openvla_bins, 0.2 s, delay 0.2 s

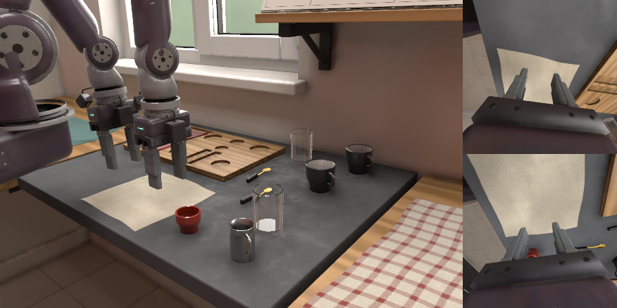R -122 43 772, 3 94 34, 67 -27 69, 50. L -231 11 866, 14 96 25, 67 -28 69, 49. Base. Camera 1161, -4 -94 -34

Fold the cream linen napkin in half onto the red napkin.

129 137 131 128 128 128 135 128 138 132 128 128 128 133 128 128 128
